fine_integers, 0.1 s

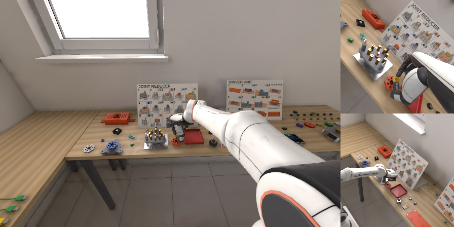R 575 89 55, 1 0 -100, 96 29 1, 9, tips 24 45 155, 25 86 157, 9 63 92, -14 60 82, -31 58 74. Base. Camera 29 152 586, 83 -4 -56, -5 -100 0
57531,8872,5463,18698,25204,129,867,2408,4457,15529,2531,8588,15694,898,6321,9200,-1406,5998,8181,-3106,5847,7439,0,0,0

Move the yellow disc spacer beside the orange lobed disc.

57553,8892,5087,18700,25203,129,0,2431,4879,15387,2597,8205,15523,901,6320,9211,-1420,5998,8168,-3053,5849,7458,16,3,-1
